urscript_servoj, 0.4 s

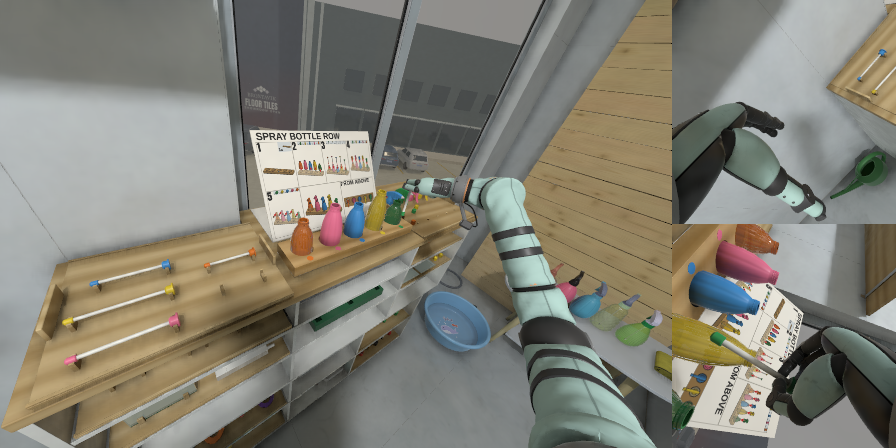R joints 28 68 33 84 121 -71 -79, 594 -536 190, 89 -19 -42, 31 92 23, 0, tips 14 30 90, 16 45 92, 6 37 56. L joints 34 112 34 103 150 -122 74, 410 371 336, 0 0 -100, -100 0 0, 81, tips 13 10 103, 18 -89 104, 3 -90 105. Torso joints 130. Base. Head -31 19. Camera 225 -49 414, 68 -49 -55, -50 -85 15
servoj([0.4903, 1.1895, 0.5701, 1.4682, 2.1058, -1.2342, -1.3765]) # right
rq_move(255) # right
set_thumb([0.014, 0.030, 0.090]) # right
set_index([0.016, 0.045, 0.092]) # right
set_middle([0.006, 0.037, 0.056]) # right
servoj([0.5952, 1.9567, 0.5922, 1.8020, 2.6107, -2.1339, 1.2926]) # left
rq_move(0) # left
set_thumb([0.013, 0.010, 0.103]) # left
set_index([0.018, -0.089, 0.104]) # left
set_middle([0.003, -0.090, 0.105]) # left
set_torso([0.130])
set_base([0.000, 0.000, 0.0000])
set_head([-0.5480, 0.3371])

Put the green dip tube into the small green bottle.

servoj([0.9342, 1.1740, 0.4062, 0.9230, 2.1938, -1.4632, -1.8835]) # right
set_thumb([0.015, 0.033, 0.089]) # right
set_index([0.016, 0.043, 0.091]) # right
servoj([0.5972, 1.9552, 0.5937, 1.8031, 2.6137, -2.1395, 1.2970]) # left
set_base([0.000, 0.000, -0.0002])
